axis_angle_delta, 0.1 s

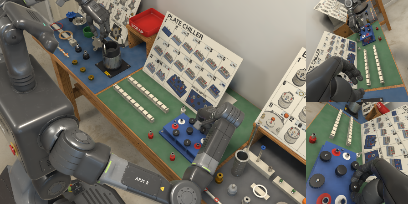R 523 -250 76, 0 0 -100, 30 96 0, 15, tips 11 30 124, 25 60 125, 5 60 125, -10 43 56, -22 41 51. L 402 264 264, 0 0 -100, -39 92 0, 14, tips 15 -32 124, 24 -61 126, 6 -61 125, -10 -40 66, -21 -39 59. Base. Camera -105 -747 1103, 41 53 -75, 79 -61 0

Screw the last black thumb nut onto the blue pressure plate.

right position: 0.1 0.0 0.1; rotation: 0.00 0.02 -1.00 2.5; gripper: 0.1; thumb: 1.2 3.1 -1.3; index: -0.4 -1.4 -0.5; middle: 0.0 -1.4 -0.7; ring: 0.0 0.0 0.0; little: 0.0 0.0 0.0
left position: 0.0 0.0 0.0; thumb: 0.0 0.0 0.0; index: 0.0 0.0 0.0; middle: 0.0 0.1 0.0; ring: 0.0 0.0 0.0; little: 0.0 0.0 0.0
base: 0.0 0.0 0.0
